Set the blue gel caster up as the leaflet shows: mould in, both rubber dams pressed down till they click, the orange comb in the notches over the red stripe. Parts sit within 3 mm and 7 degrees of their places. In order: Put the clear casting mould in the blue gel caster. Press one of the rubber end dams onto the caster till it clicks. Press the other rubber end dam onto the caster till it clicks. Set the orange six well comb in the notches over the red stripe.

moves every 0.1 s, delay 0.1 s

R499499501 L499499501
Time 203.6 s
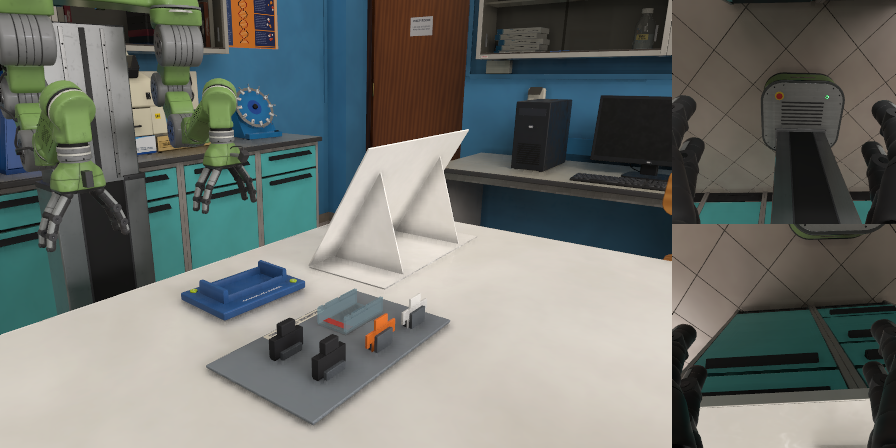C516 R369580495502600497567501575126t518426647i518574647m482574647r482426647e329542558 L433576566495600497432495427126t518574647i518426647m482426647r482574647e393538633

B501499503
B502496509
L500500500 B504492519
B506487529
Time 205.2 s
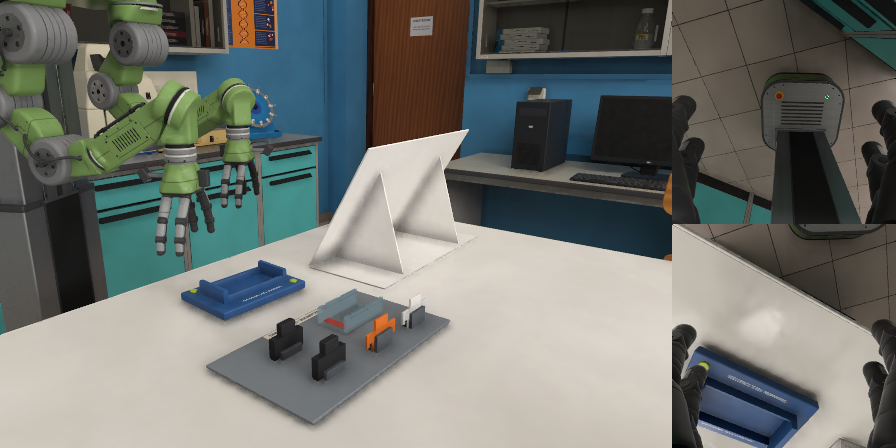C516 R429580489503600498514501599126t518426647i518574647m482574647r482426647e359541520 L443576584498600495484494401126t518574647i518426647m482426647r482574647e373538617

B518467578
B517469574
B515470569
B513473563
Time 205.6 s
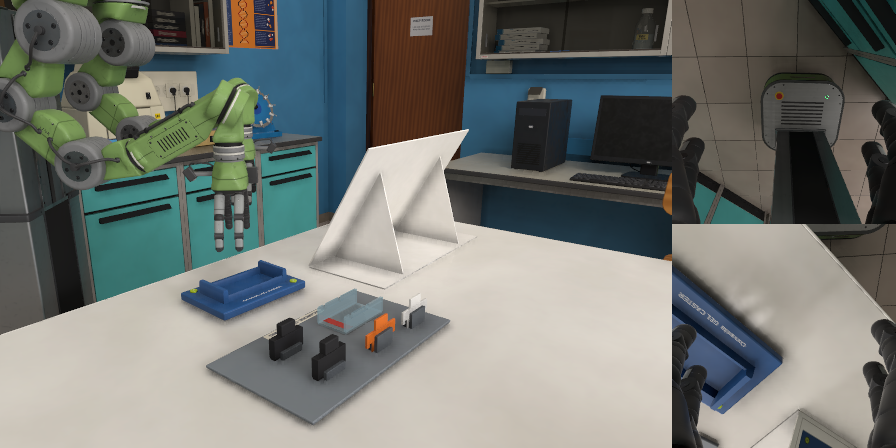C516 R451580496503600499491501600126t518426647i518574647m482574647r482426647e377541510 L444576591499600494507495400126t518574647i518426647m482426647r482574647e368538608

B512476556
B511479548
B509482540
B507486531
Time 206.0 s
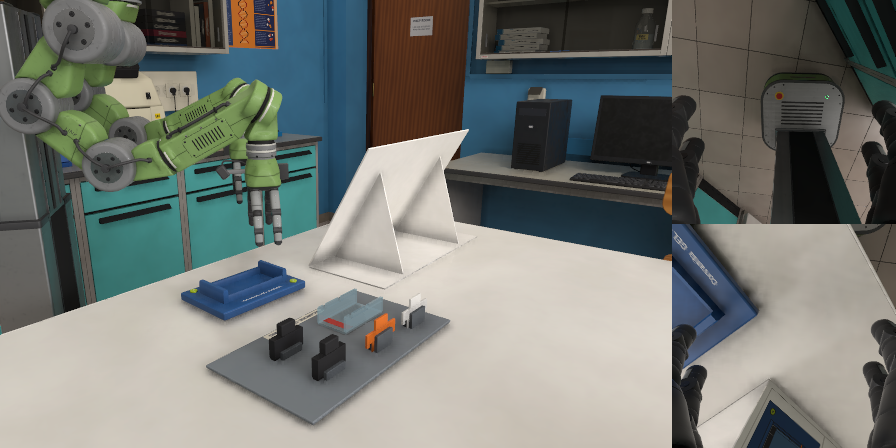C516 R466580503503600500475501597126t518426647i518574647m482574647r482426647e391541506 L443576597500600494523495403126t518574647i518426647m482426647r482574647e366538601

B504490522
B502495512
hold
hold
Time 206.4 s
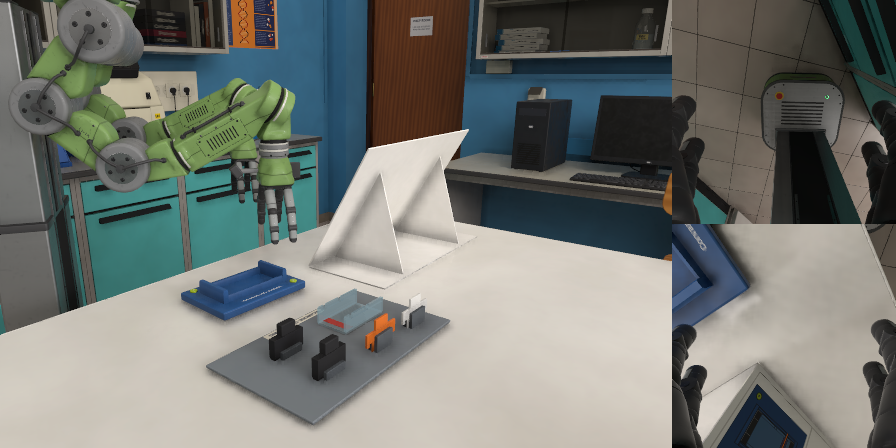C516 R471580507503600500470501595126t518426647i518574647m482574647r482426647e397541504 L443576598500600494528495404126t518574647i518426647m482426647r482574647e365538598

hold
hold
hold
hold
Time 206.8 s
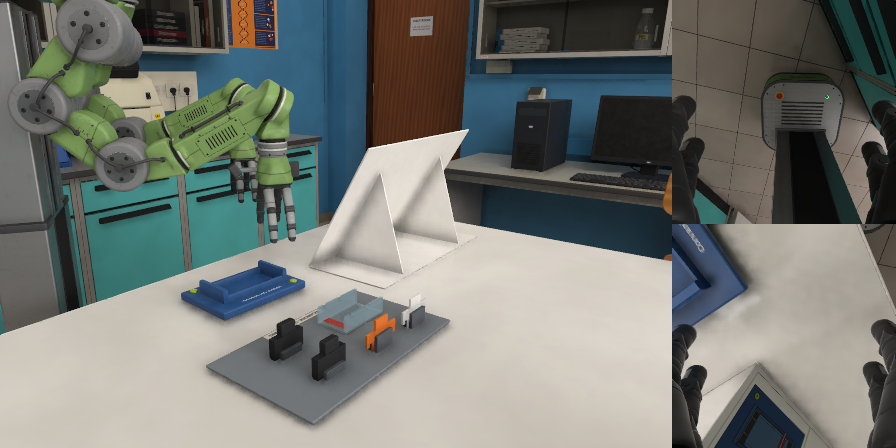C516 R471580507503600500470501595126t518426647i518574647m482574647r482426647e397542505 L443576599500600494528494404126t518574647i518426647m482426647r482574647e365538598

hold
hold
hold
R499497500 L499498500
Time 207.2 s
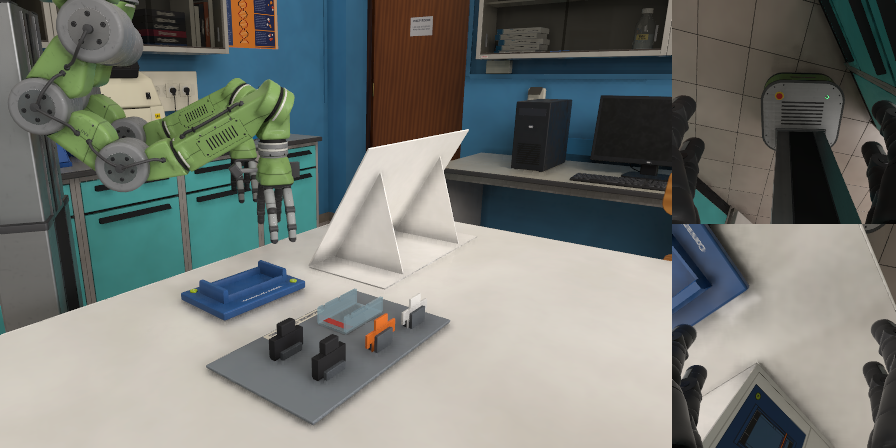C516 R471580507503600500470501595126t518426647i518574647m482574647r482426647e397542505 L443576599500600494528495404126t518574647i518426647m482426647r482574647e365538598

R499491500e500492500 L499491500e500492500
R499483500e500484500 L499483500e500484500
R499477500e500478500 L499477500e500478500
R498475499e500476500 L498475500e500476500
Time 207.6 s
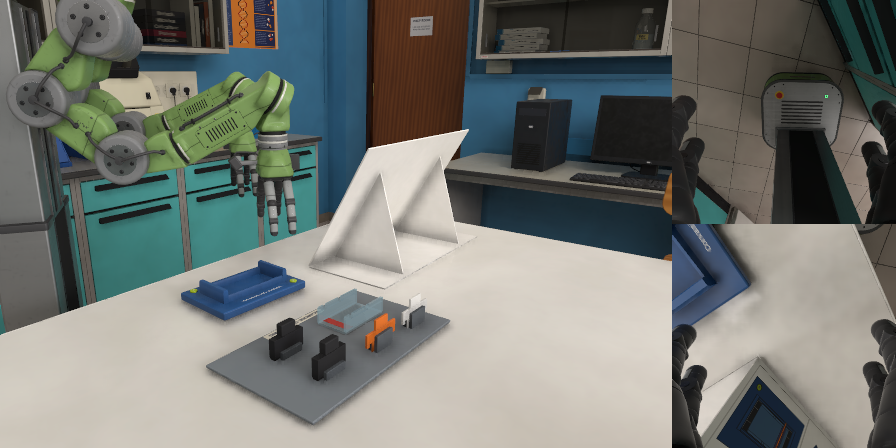C516 R471574507503600500470501595126t518426647i518574647m482574647r482426647e397535505 L443569599500600494528494404126t518574647i518426647m482426647r482574647e365532598

R498477500e500477500 L498477500e500477500
R499482500e500482500 L499483500e500481500
R499491500e500490500 L499491500e500490500
hold
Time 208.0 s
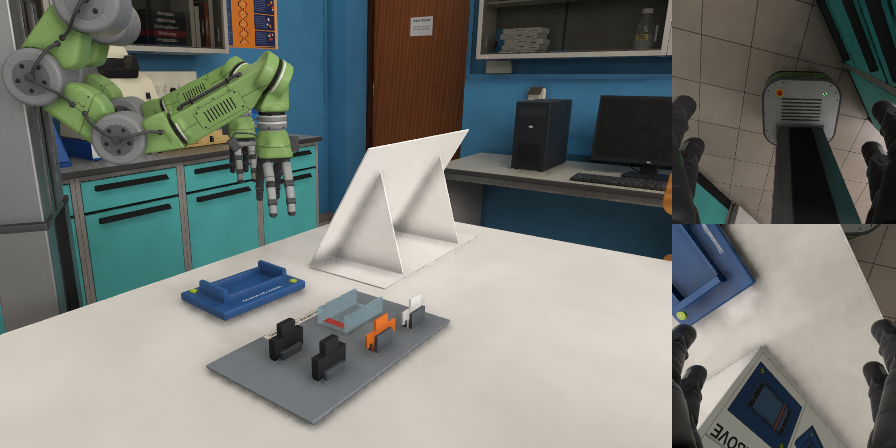C516 R471566507503600500470501595126t518426647i518574647m482574647r482426647e397528505 L443562599500600494528495404126t518574647i518426647m482426647r482574647e365525598

hold
hold
hold
R497500497500503500500 L502497499498494500500
R496501493500506500500 L506496497496488501500e508495501
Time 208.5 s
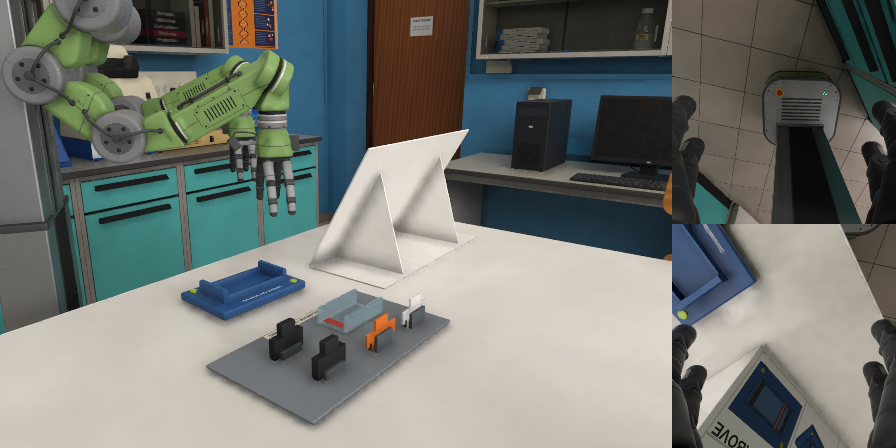C516 R471567507503600500470501595126t518426647i518574647m482574647r482426647e397528505 L443562599500600494528495404126t518574647i518426647m482426647r482574647e365525598

R496502491500507500500 L508494497495485501500e510493501
R497501491500507500500 L508493497495485501500
R496502491500508500500 L508493497494485500500
R496501490500508500500 L509492498495485500500
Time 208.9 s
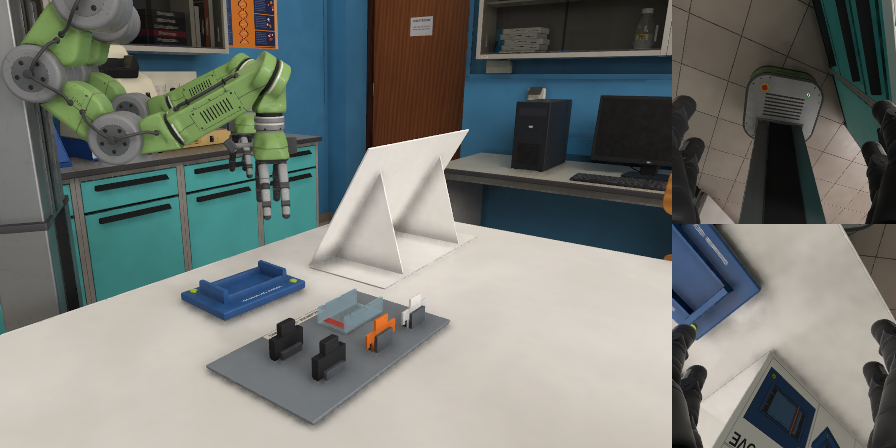C516 R469567503503600500481501598126t518426647i518574647m482574647r482426647e395529504 L447560598501599487549488414126t518574647i518426647m482426647r482574647e370523598

R495502490500507500500 L508493497495485501500e509496502
R495502490500507500500 L508493496495486501500e508494502
R495502490499507500500 L508493496494486500500e507496502
R496502490499507500500 L508492497495485500500
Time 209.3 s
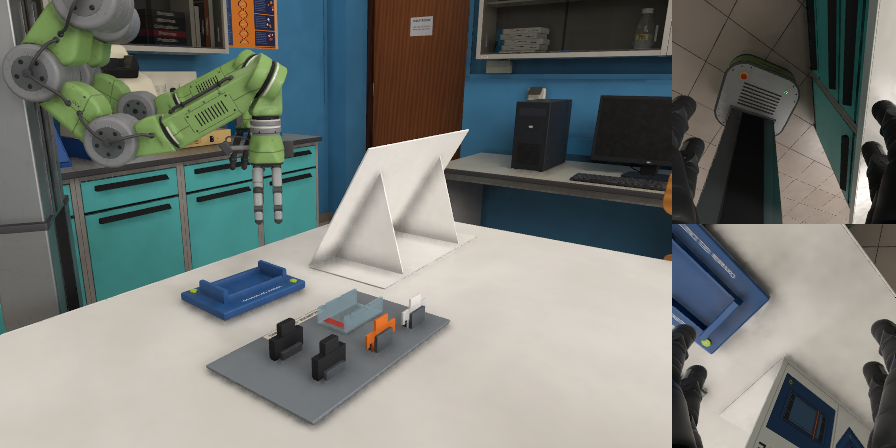C516 R467569499503600500490501600126t518426647i518574647m482574647r482426647e394530504 L450557598502598481565484426126t518574647i518426647m482426647r482574647e373522599

R496502490500507500500 L508493497495485501500
R496502490500507500500 L508493497495485501500e507499502
R496502491500507500500 L508493497495485500500e506499502
R496502492500507500500e496499500 L508493497495486500500e505501502
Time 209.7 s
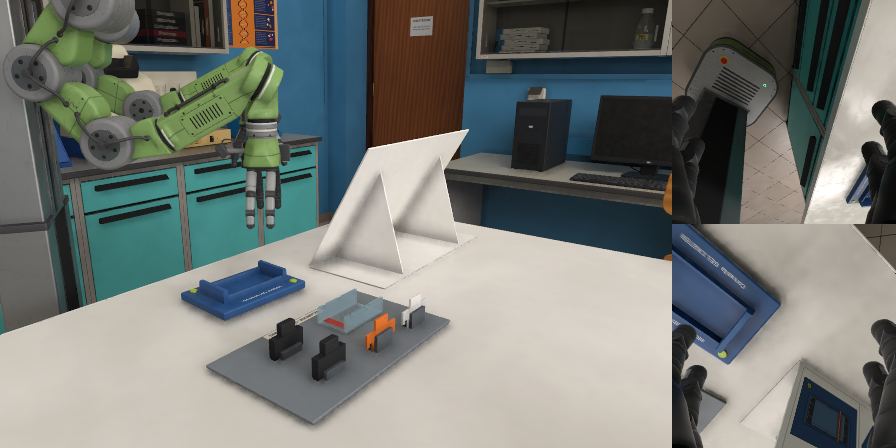C516 R464570495503600499501501600126t518426647i518574647m482574647r482426647e392531504 L453555597506596474580480443126t518574647i518426647m482426647r482574647e376521600

R496502491500508500500e496499500 L508493497494486500500e505500502
R497502491500508500500e497500500 L507494497494485501500e504500502
R497503491499507499500 L507494497495485501500e504501502
R496503491499507500500 L508494497495486500500
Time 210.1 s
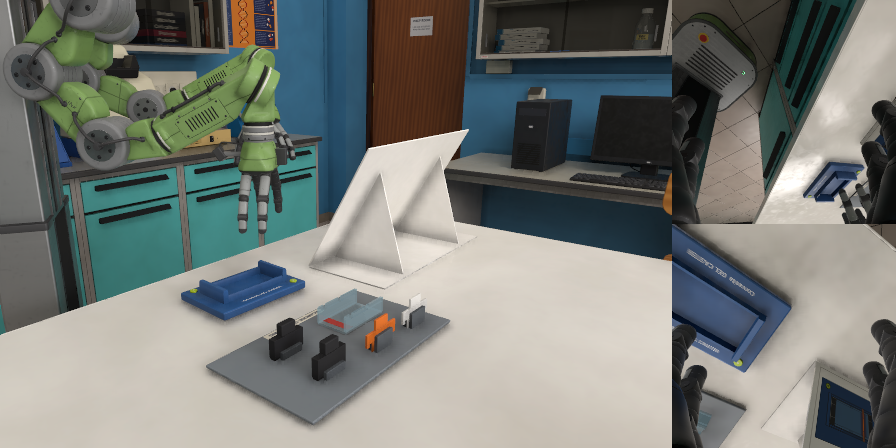C516 R462571491503600499514501599126t518426647i518574647m482574647r482426647e390531504 L457552596512594468591477467126t518574647i518426647m482426647r482574647e379521600

R495502491500507500500 L507494496495486500500
R495501491500507500500 L506494496495485501500
R496502491500507500500 L507493496495485501500
R496502490500507500500 L508493496494485501500
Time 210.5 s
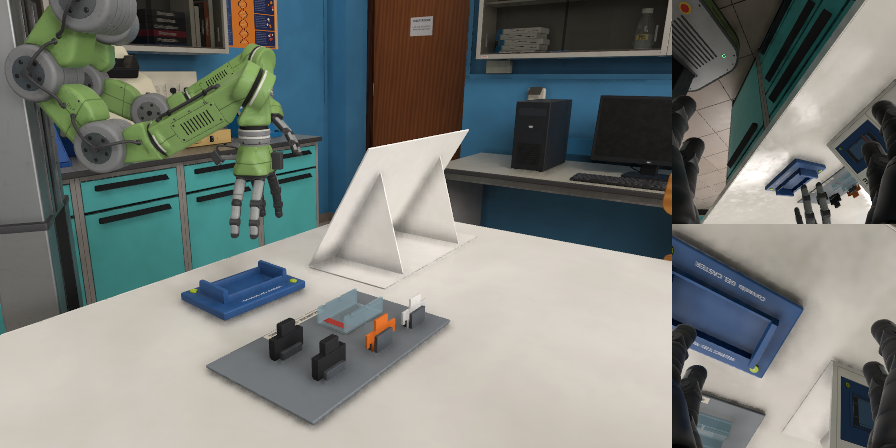C516 R460572487503600498522501597126t518426647i518574647m482574647r482426647e390532504 L459550596518592465596476486126t518574647i518426647m482426647r482574647e380524601

R496502490500507500500 L508493496495486500500
R496502490499508500500e497498501 L508493495495486500500e502504500
R496502491499508500500 L507494496495485501500
R495502491500507500500 L506495497494485501500
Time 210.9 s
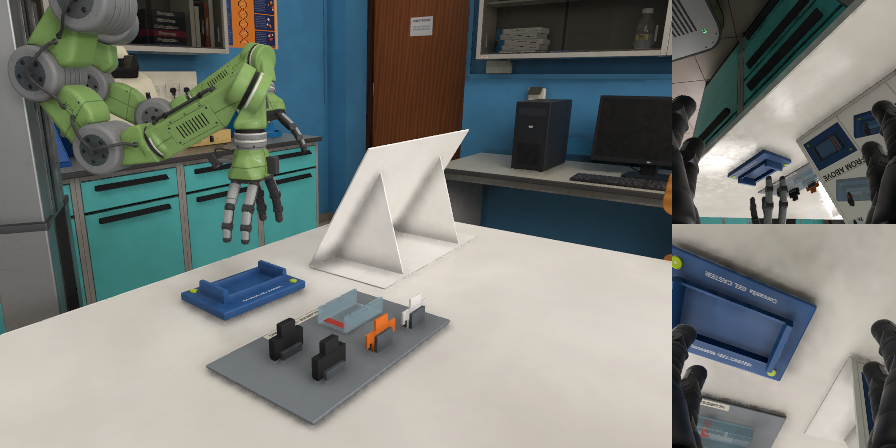C516 R458573483503600498533501594126t518426647i518574647m482574647r482426647e389533504 L463548594525589463597477509126t518574647i518426647m482426647r482574647e382526601

R496502491500507500500 L507494498495485500500
R497502491500507500500 L508493498495486500500
R498502491500507500500 L508494497495486501500
R498502491500507500500 L507494496495485501500
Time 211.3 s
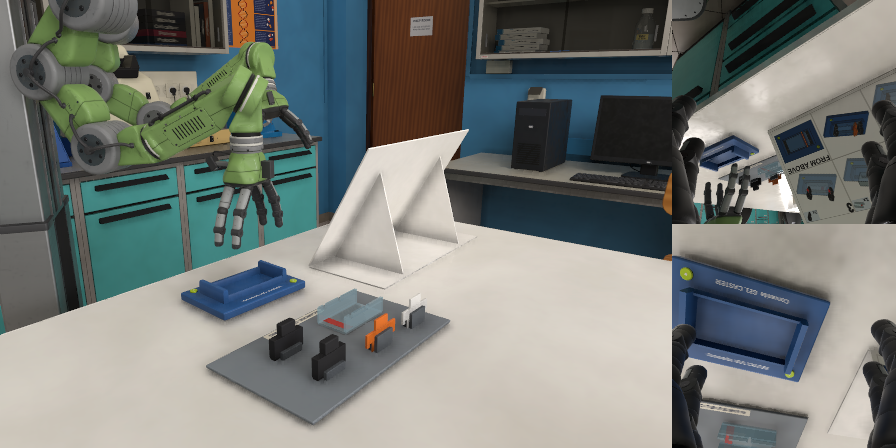C516 R456574480502600498543501590126t518426647i518574647m482574647r482426647e388533504 L465546593532587462593480532126t518574647i518426647m482426647r482574647e383529601

R496502491500507500500 L507493496495485500500
R495502491500507499500 L507493496494486500500
R495502491499507499500 L507494497494486501500
R496502491499507500500 L507493497495485501500
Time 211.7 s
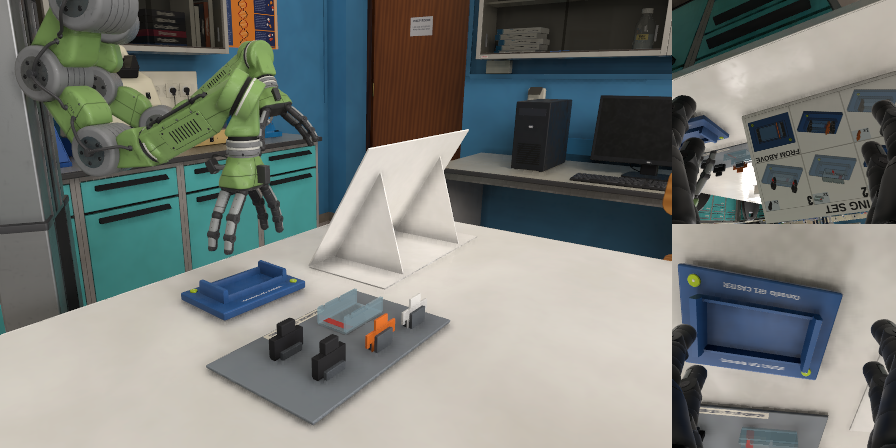C516 R454575476502600498553500585126t518426647i518574647m482574647r482426647e388534505 L468544591539584463584485553126t518574647i518426647m482426647r482574647e384531601

R496502490500508500500e500498500 L507493497495485501500
R499500500500500500500e500500500 L499500500500500500500
hold
R500498503
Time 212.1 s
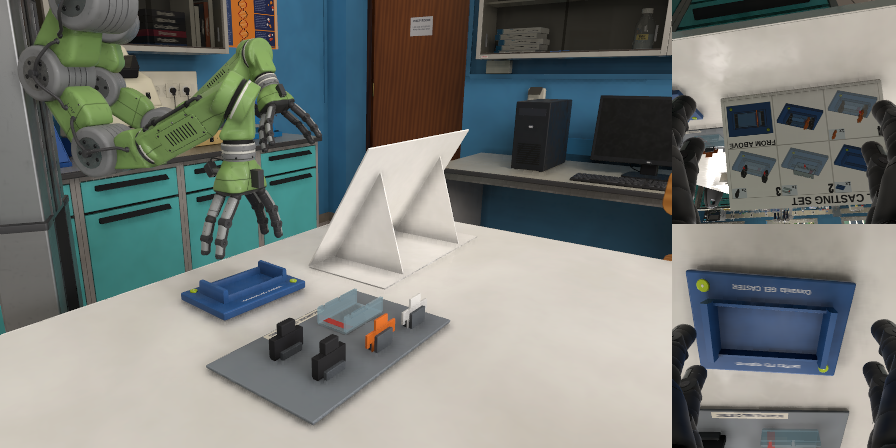C516 R453576474502600498558501581126t518426647i518574647m482574647r482426647e388535505 L470542590543583465575489565126t518574647i518426647m482426647r482574647e385532601

hold
hold
R500500499500499500500
R506501495500494500500t500506500i500494500m500494500r500506500 L499499500
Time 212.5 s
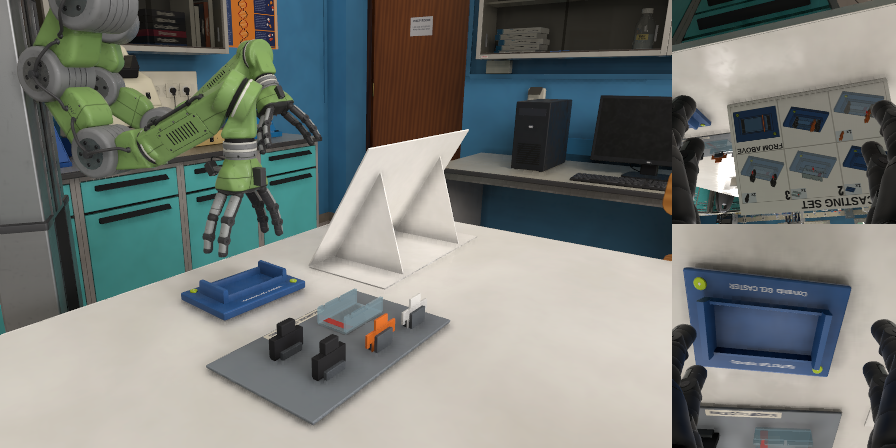C516 R453576474502600497557501582126t518426647i518574647m482574647r482426647e388535505 L469543590542583464577488562126t518574647i518426647m482426647r482574647e385532601

R512501490500488500500t500512500i500489500m500489500r500511500e513495496 Le501501500
R516500488500485500500t500511500i500489500m500489500r500511500e516493494 Le501502500
R517500487500484499500t500509499i500489499m500489499r500511499
R516500487500485499500t500506500i500489500m500489500r500511500
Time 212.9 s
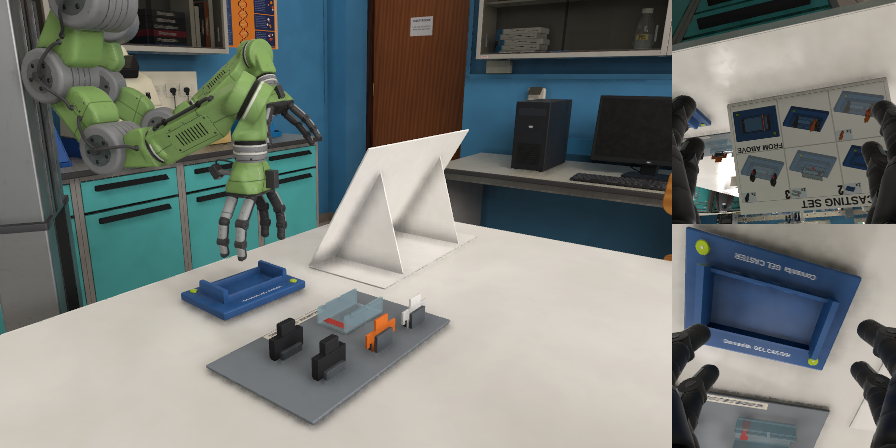C516 R460577470502600498542501591108t518438647i518562647m482562647r482438647e393533503 L470543590542583464577488562126t518574647i518426647m482426647r482574647e385532601

R515499487500485499500t500505500i500489500m500489500r500511500
R515499487499485499500t500505500i500495500m500495500r500505500
R516500487499485500500t500507500i500496500m500496500r500504500
R516500487500485500500t500501500i500496500m500496500r500504500
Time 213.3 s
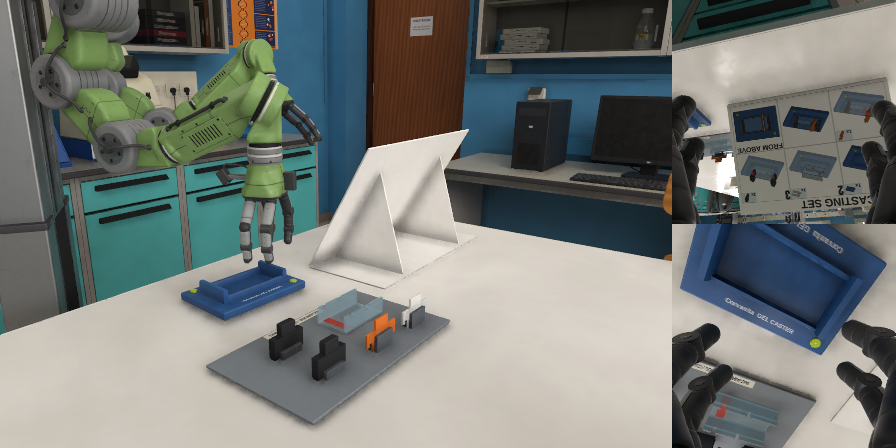C516 R469577463503600498520501598090t518446647i518551647m482551647r482449647e401532500 L470543590542583464577488562126t518574647i518426647m482426647r482574647e385533601

R516500487500485499500t500507501i500482499m500482499r500518499
R516501487500485499500t500501500i500499500m500499500r500501500
R516501488499485499500t500505500i500496500m500496500r500504500
R515500488499485499500t500500499i500508500m500508500r500492500
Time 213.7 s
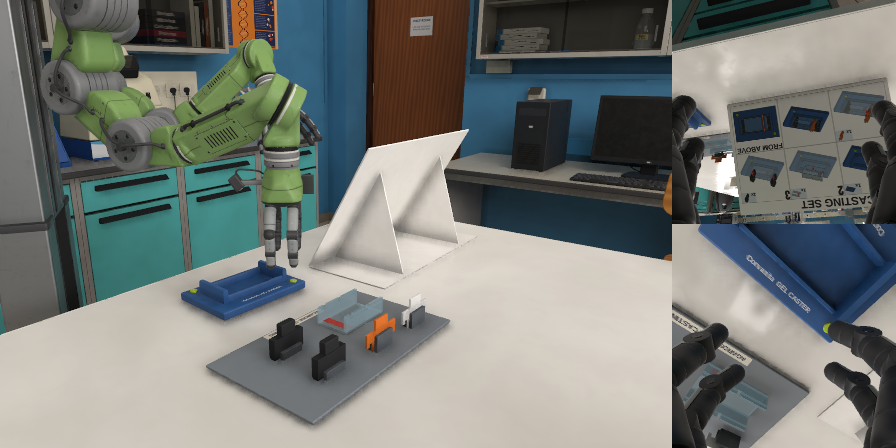C516 R478578458503600500497500600076t518450647i518543647m482543647r482457647e408530496 L470543590542583464577488562126t518574647i518426647m482426647r482574647e385533601

R515499488500484499500
R515499488500485500500
R516500487499485500500
R516500488499485499500
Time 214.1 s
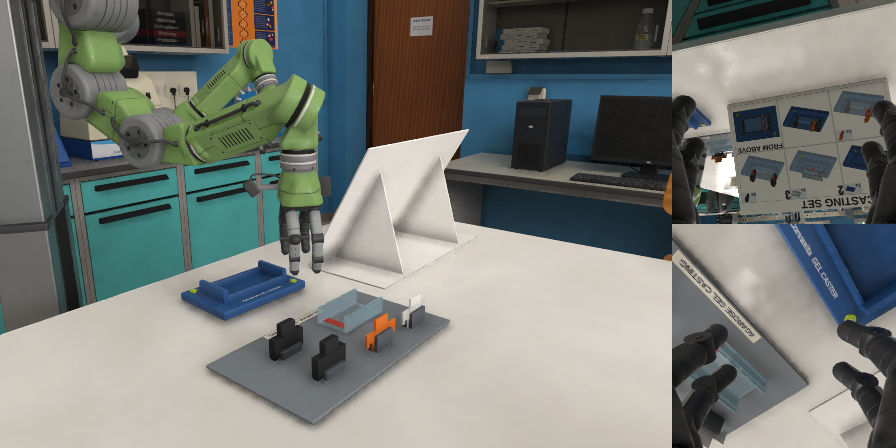C516 R487578453503600500475500597081t518451646i518548647m482548647r482452647e416528492 L470543590542583464577488562126t518574647i518426647m482426647r482574647e385533601

R517500488500485499500
R516501488500485499500
R515500488500485499500
R515500489499485499500
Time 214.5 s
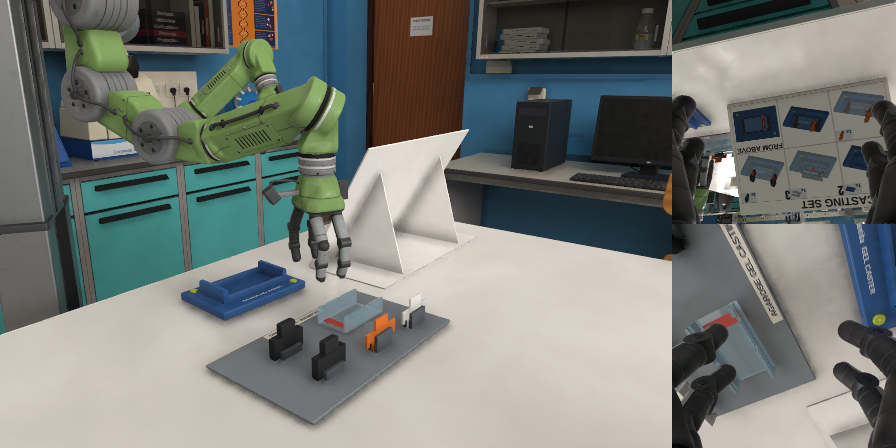C516 R498579447503600502451500587082t518451646i518549647m482549647r482451647e425525487 L470543590542583464577488562126t518574647i518426647m482426647r482574647e385533601

R516500489499485499500
R516500488500485499500
R516500487500484499500
R516500488499485499500
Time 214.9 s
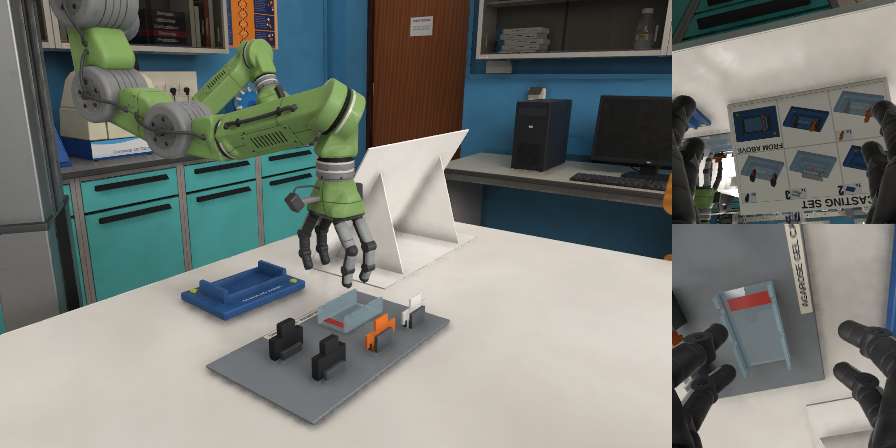C516 R506579444503600502434500575082t518451646i518549647m482549647r482451647e430523484 L470543590542583464577488562126t518574647i518426647m482426647r482574647e385533601

R515499489499486499500
R508499493500491499500
hold
hold
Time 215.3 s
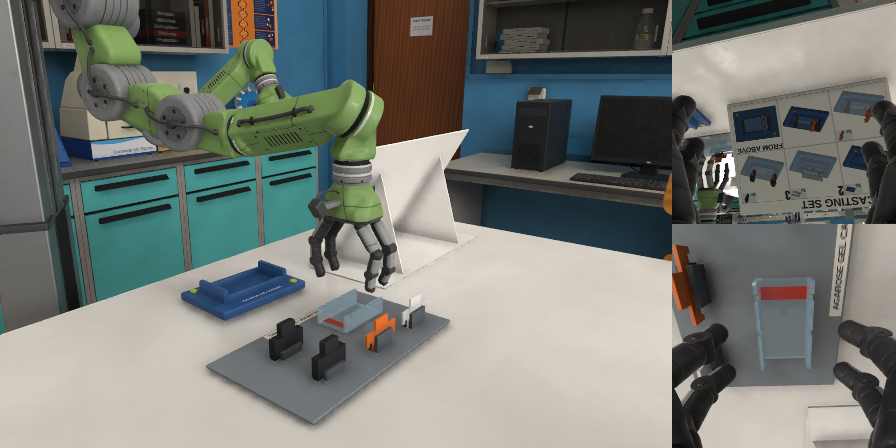C516 R512580441503600503423500563082t518451646i518549647m482549647r482451647e436519480 L470543590542583464577488562126t518574647i518426647m482426647r482574647e385533601

hold
R499498501
R499500501
R499506501
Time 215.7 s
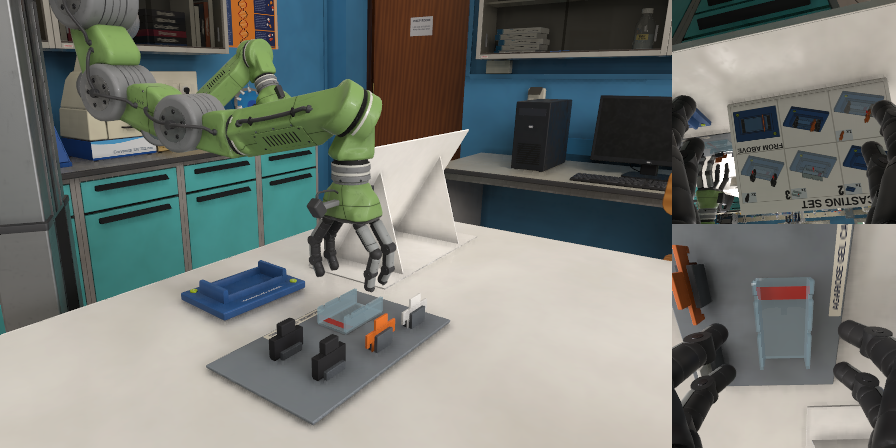C516 R512580441503600503423501564082t518451646i518549647m482549647r482451647e436519480 L470543590542583464577488562126t518574647i518426647m482426647r482574647e385533601

R499512501499500500500
R499514501
R499513501
R498513501
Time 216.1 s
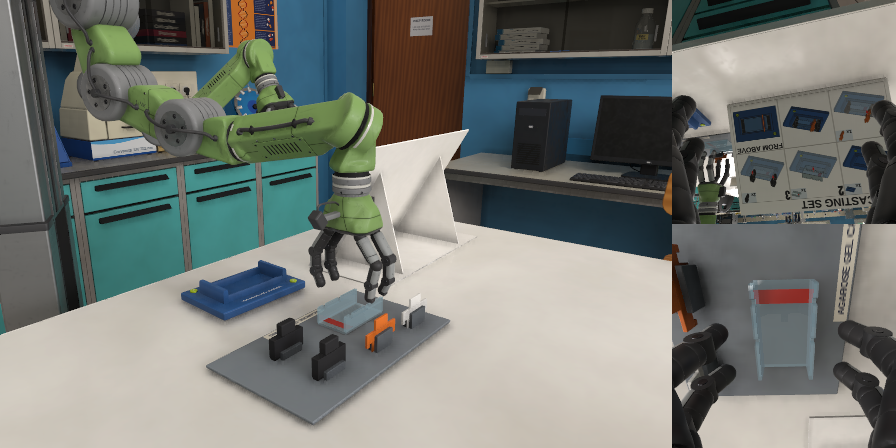C516 R512586441503600502423501564082t518451646i518549647m482549647r482451647e436521481 L470543590542583464577488562126t518574647i518426647m482426647r482574647e385533601

R498514501500501500500
R498514500
R498512501
R499507501
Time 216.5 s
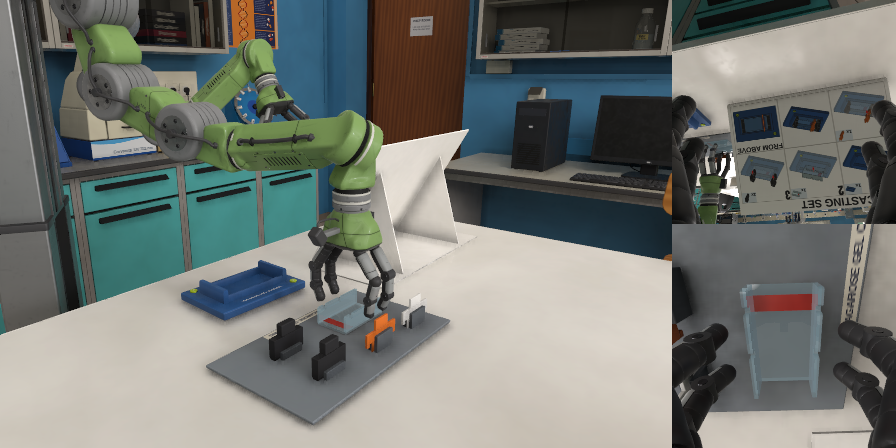C516 R511592441503600502423501564082t518451646i518549647m482549647r482451647e436523481 L470543590542583464577488562126t518574647i518426647m482426647r482574647e385533601

hold
hold
hold
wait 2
R497498501
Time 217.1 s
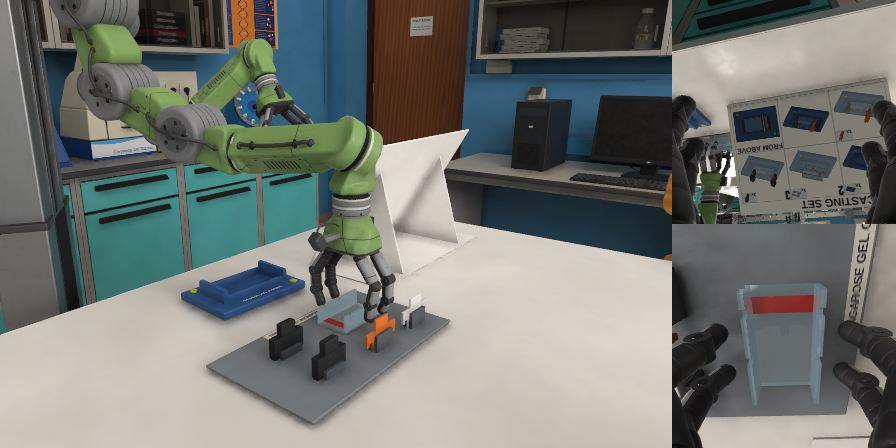C516 R512593441503600502423501564082t518451646i518549647m482549647r482451647e436524481 L470543590542583464577488562126t518574647i518426647m482426647r482574647e385533601

hold
hold
hold
Rt500507500i500494500m500494500r500506500
R499500501t500513500i500489500m500489500r500511500
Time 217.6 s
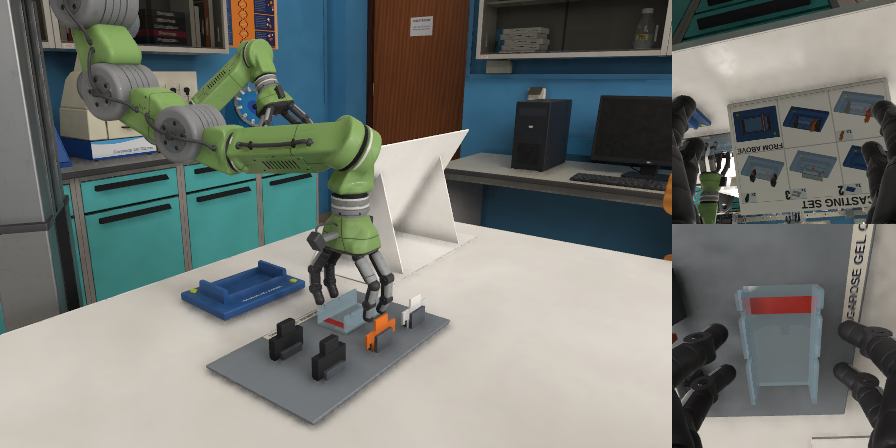C516 R511592441503600502423501564081t518451646i518549647m482549647r482451647e436524481 L470543590542583464577488562126t518574647i518426647m482426647r482574647e385533601

Rt500513500i500488500m500488500r500512500
Rt500511500i500488500m500488500r500512500
Rt500502500i500495500m500495500r500505500
Rt500508499i500486498m500487498r500513498
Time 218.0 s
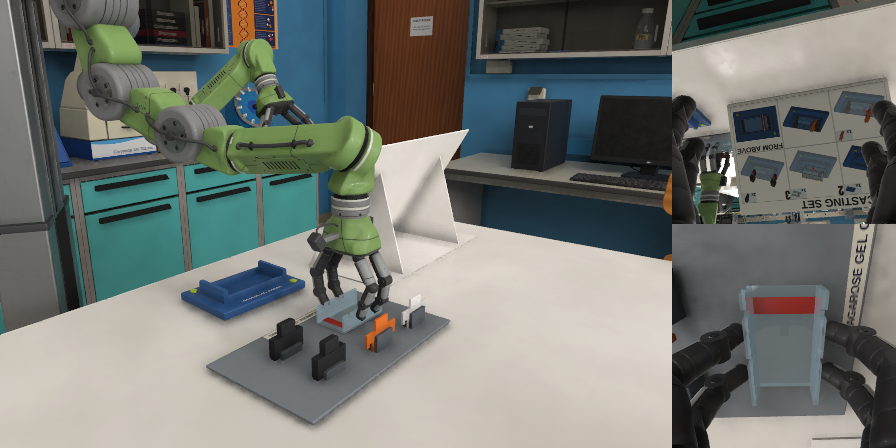C516 R511593441503600502423501564055t518465647i518536647m482536647r482464647e436524481 L470543590542583464577488562126t518574647i518426647m482426647r482574647e385533601

Rt500516496i500477494m500477494r500523494
Rt500519495i500473492m500473492r500527492
Ri500474493m500475493
Rr500526493
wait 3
R499488501
R497478502499501500500
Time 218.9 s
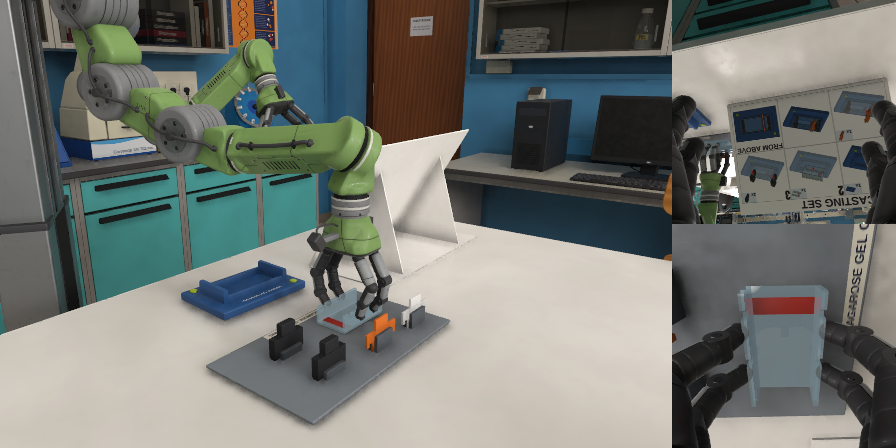C516 R511592441503600502423501564052t518466646i518534646m482534646r482466646e436523481 L470543590542583464577488562126t518574647i518426647m482426647r482574647e385533601

R493477504500507500500
R488481506501513500500
R487483506501516500500
R488486506500518500500
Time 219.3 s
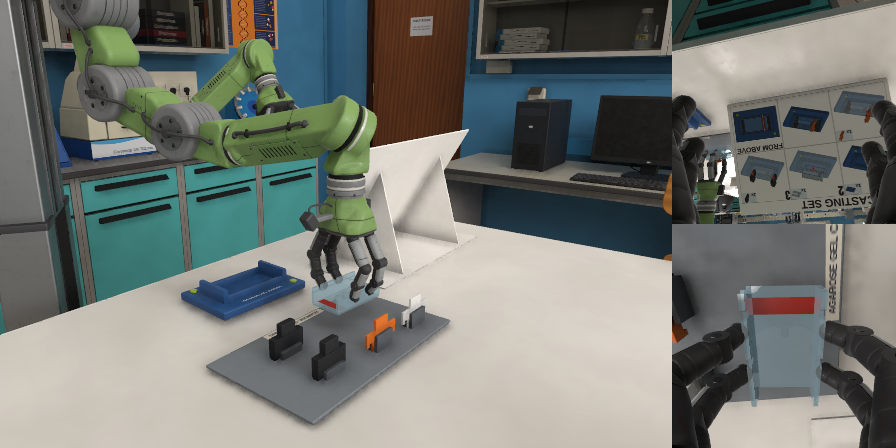C516 R509584442504600502430501571052t518466646i518534646m482534646r482466646e433523482 L470543590542583464577488562126t518574647i518426647m482426647r482574647e385533601

R489492507500519501500
R489497508500519501500
R489499507501519500500
R489499506501519500500
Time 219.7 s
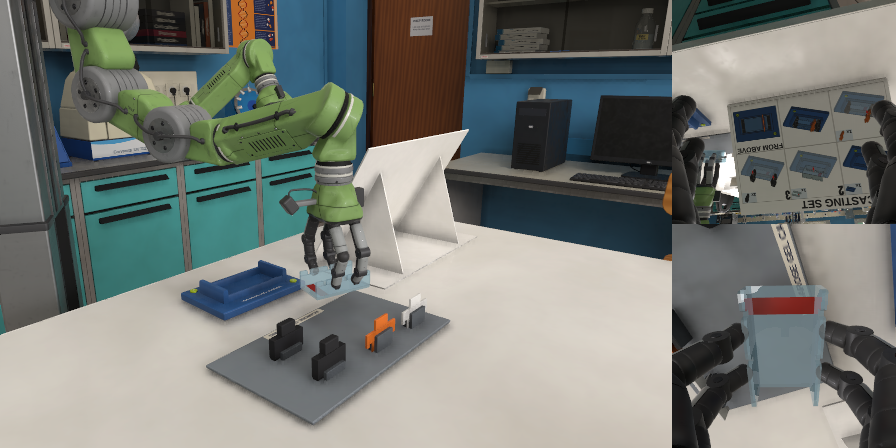C516 R502581443504600500452501588052t518466646i518534646m482534646r482466646e429525484 L470543590542583464577488562126t518574647i518426647m482426647r482574647e385533601

R489498506500518500500
R489498507500518500500
R488499507500519501500
R489500507500519501500
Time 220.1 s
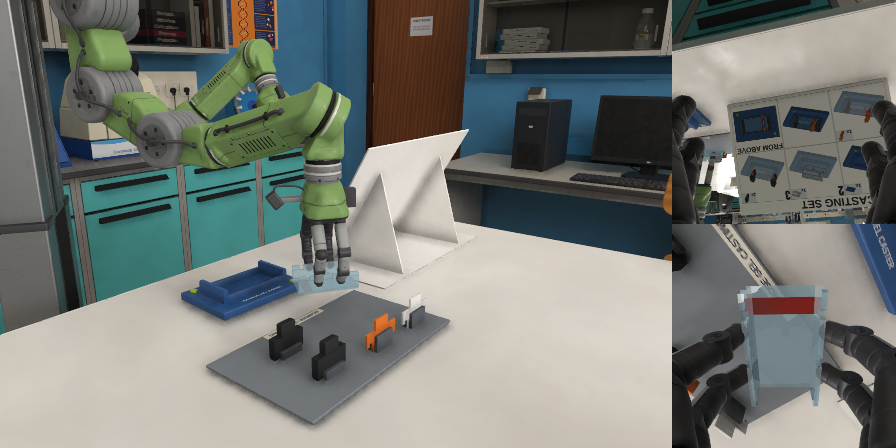C516 R495581445504600500481501598052t518466646i518534646m482534646r482466646e424528487 L470543590542583464577488562126t518574647i518426647m482426647r482574647e385533601

R490499506500518500500
R489500506500518500500
R489499506500518500500
R489499506501518500500
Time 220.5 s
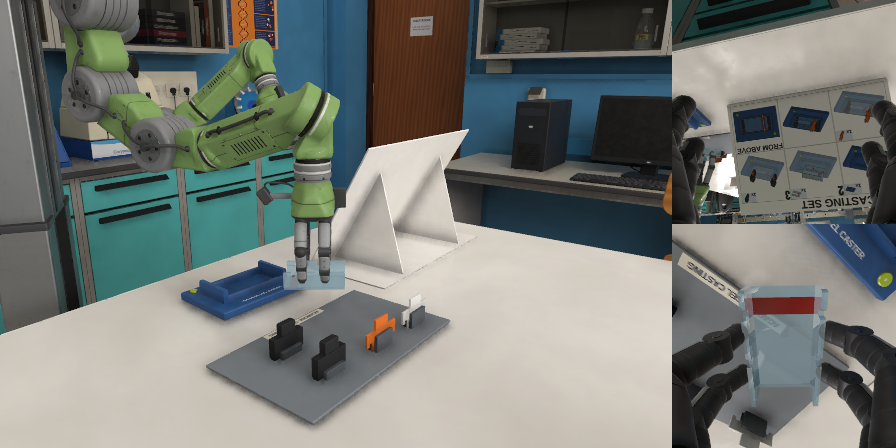C516 R490581447504600498506501600052t518466646i518534646m482534646r482466646e421530489 L470543590542583464577488562126t518574647i518426647m482426647r482574647e385533601

R489499506501519500500
R489499506500519500500
R489499506500518501500
R488499507500518501500
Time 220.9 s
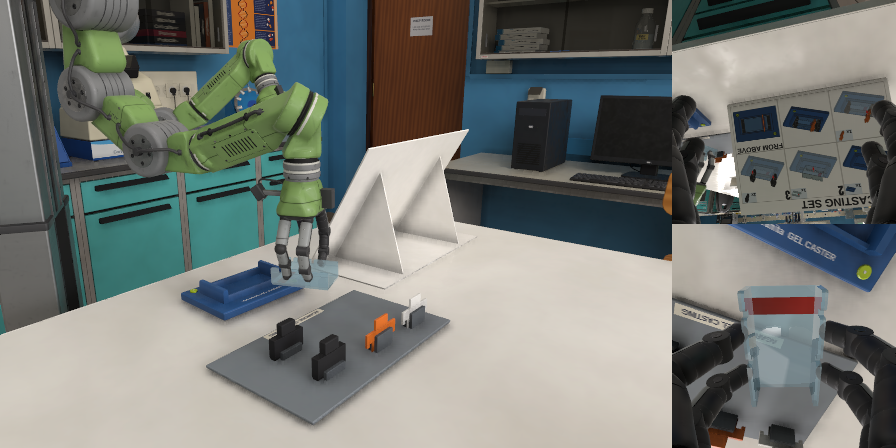C516 R482581450503600498536501593052t518466646i518534646m482534646r482466646e417532491 L470543590542583464577488562126t518574647i518426647m482426647r482574647e385533601

R488499507500518500500
R488499507500519500500
R489499507500519500500
R489499507500518500500
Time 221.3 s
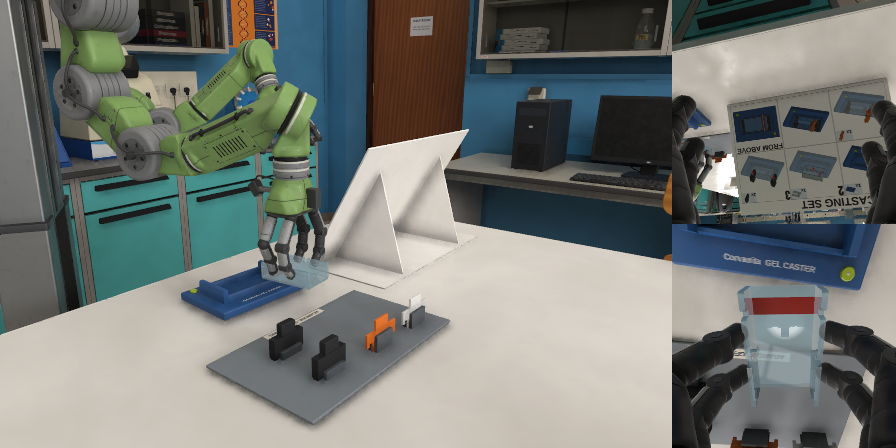C516 R477581453503600497558501582052t518466646i518534646m482534646r482466646e413534493 L470543590542583464577488562126t518574647i518426647m482426647r482574647e385533601

R489499506501518500500
R491499506501518500500
R491499506500519501500
R491499505500519501500
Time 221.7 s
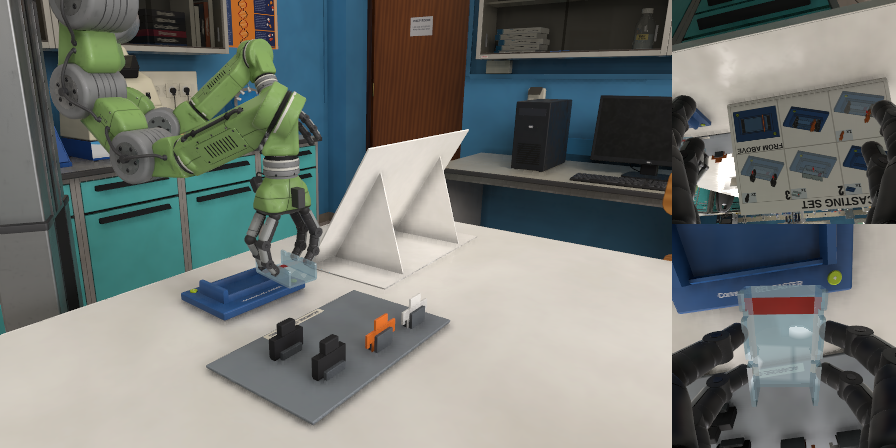C516 R470581457502600497580501560052t518466646i518534646m482534646r482466646e409536495 L470543590542583464577488562126t518574647i518426647m482426647r482574647e385533601

R491500505500518500500
R490501506500518500500
R489500507500518500500
R489500506500518500500
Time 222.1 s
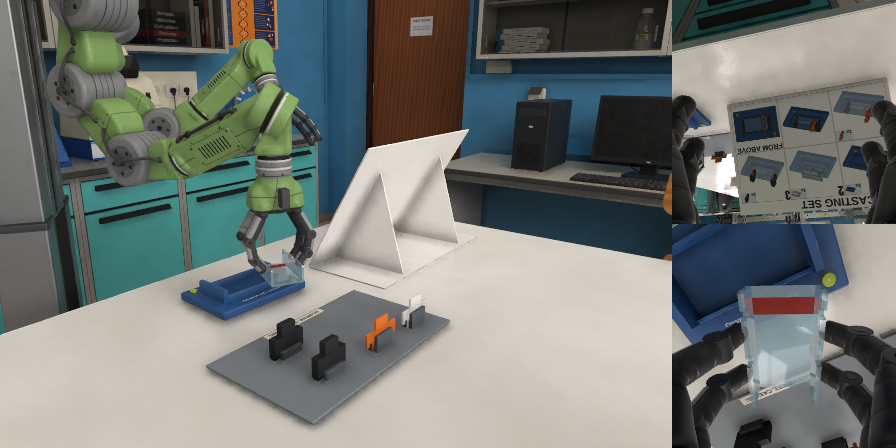C516 R466581461500600497592501539052t518466646i518534646m482534646r482466646e407538496 L470543590542583464577488562126t518574647i518426647m482426647r482574647e385533601

R489500507500519500500
R489500507500519500500
R489499506501518500500
R489500505501518500500
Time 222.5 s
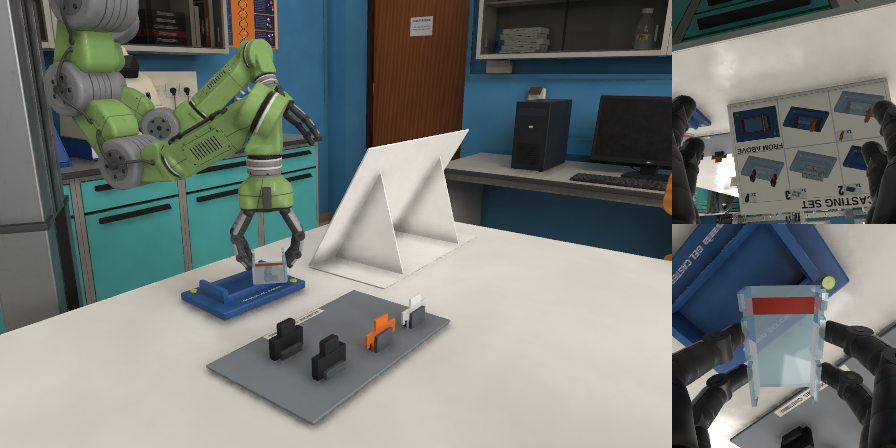C516 R461581467500600496600501509052t518466646i518534646m482534646r482466646e402540499 L470543590542583464577488562126t518574647i518426647m482426647r482574647e385533601

R490500505500519500500
R490500506500519501500
R490500506500518501500
R490500506500518500500
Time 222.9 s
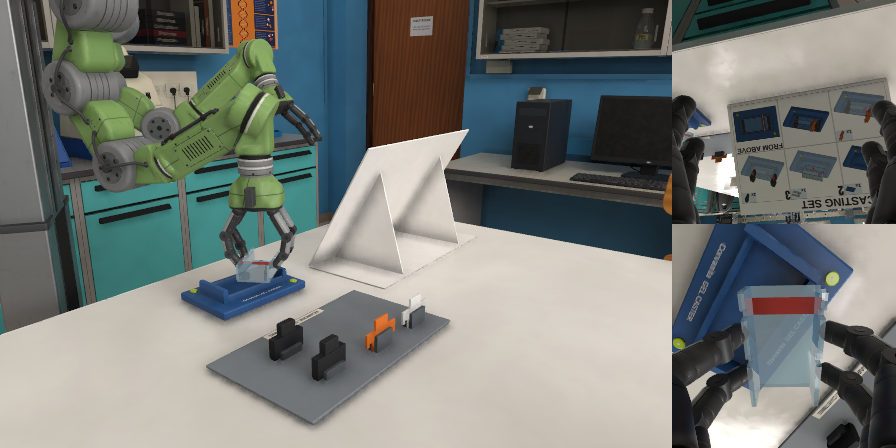C516 R457581471498600497599501484052t518466646i518534646m482534646r482466646e399541500 L470543590542583464577488562126t518574647i518426647m482426647r482574647e385533601

R490500507500518500500
R490500506500518500500
R489501506500519500500
R489502506500519500500
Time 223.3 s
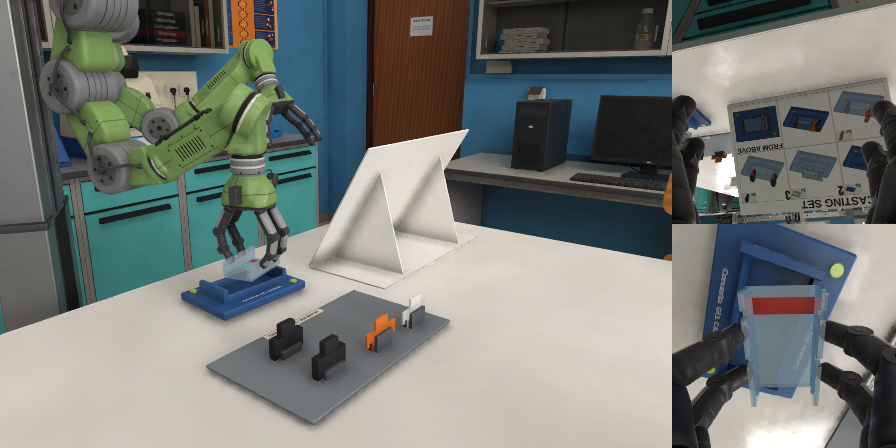C516 R454581475498600497591501458052t518466646i518534646m482534646r482466646e395542502 L470543590542583464577488562126t518574647i518426647m482426647r482574647e385533601

R489507505500518500500
R490511505501517500500
R494508503501511500500
R497503501
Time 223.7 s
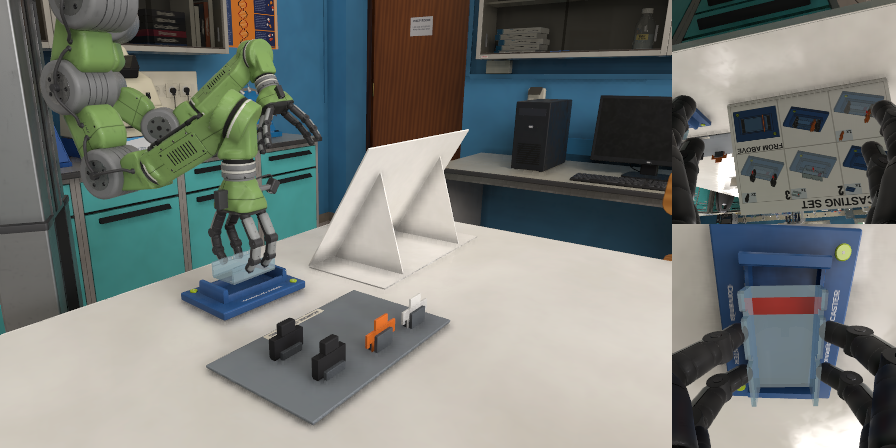C516 R451584479497600499576501435052t518466646i518534646m482534646r482466646e391545504 L470543590542583464577488562126t518574647i518426647m482426647r482574647e385533601

hold
hold
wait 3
R499500500
R499500500499500500500
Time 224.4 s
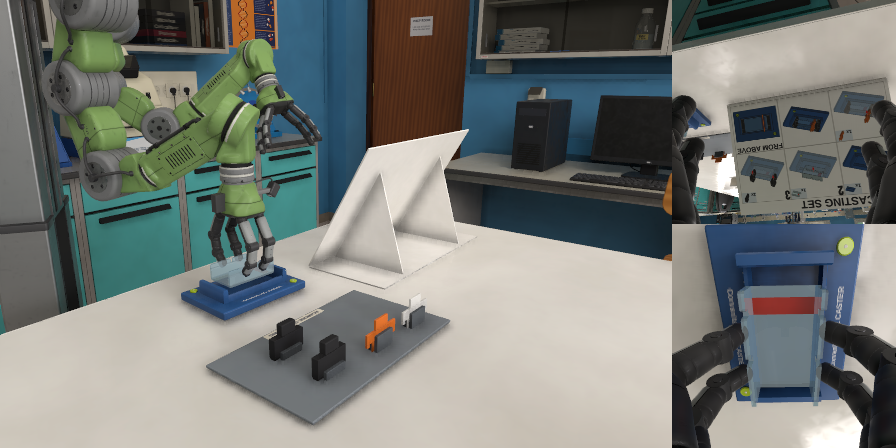C516 R450585480497600499574501433052t518466646i518534646m482534646r482466646e391546504 L470543590542583464577488562126t518574647i518426647m482426647r482574647e385533601

hold
hold
R501501499
R502503498501499500500
